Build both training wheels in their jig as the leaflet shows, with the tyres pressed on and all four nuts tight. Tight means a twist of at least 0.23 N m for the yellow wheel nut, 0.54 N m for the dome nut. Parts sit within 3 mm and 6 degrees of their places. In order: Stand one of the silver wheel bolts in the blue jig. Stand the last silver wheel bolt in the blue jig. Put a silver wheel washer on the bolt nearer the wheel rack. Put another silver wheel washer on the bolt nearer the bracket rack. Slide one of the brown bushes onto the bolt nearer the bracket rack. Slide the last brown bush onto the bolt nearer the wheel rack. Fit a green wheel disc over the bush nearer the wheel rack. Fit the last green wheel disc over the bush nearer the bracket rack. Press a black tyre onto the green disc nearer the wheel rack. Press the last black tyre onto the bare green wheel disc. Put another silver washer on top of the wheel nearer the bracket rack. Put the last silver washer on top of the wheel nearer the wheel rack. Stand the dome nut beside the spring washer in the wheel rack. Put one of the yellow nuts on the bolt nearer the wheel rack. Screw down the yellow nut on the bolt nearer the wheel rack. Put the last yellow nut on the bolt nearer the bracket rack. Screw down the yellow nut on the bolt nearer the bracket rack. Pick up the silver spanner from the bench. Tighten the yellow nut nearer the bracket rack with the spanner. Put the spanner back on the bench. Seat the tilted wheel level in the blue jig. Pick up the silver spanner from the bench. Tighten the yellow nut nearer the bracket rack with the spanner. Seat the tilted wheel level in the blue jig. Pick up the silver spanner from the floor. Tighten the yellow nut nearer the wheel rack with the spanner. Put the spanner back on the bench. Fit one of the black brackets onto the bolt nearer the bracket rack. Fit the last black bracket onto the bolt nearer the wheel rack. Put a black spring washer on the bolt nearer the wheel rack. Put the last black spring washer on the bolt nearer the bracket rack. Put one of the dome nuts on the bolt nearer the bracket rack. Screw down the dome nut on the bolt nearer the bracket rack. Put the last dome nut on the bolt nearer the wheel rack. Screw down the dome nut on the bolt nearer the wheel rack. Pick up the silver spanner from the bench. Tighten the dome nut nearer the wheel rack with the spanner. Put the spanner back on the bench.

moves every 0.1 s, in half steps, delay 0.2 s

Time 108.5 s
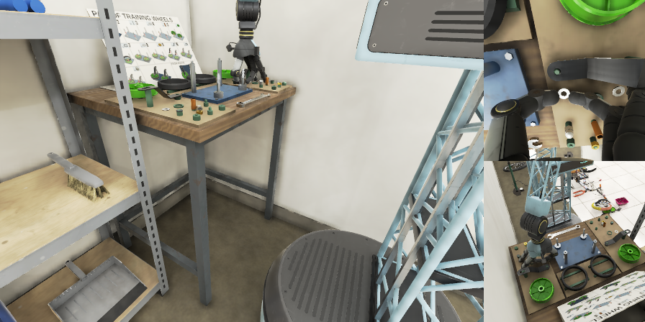C529 R508547517501600501566499575014t500479658i530611667m500517660r470612667e517389443

R504480499i500493504
R503480496i500493504
Rr500499500
hold
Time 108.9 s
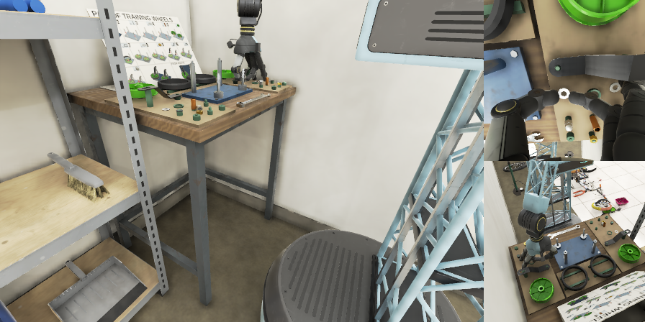C529 R509543517500600500567500575014t500479658i530603672m500517660r470609669e519386443

R500500500r500498501
Rr500495503
hold
R501484494
